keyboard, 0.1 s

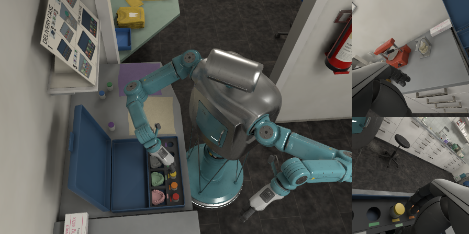R 6 1353 603, 0 100 0, 78 0 -63, 38, tips 16 20 124, 22 73 125, 4 74 126. L 316 1115 342, 0 100 0, 79 0 62, 96, tips 15 12 123, 21 -106 124, 4 -106 125. Base. Camera 1454, 3 84 54, 100 -4 0

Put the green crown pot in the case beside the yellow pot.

B -6 3 -2.5
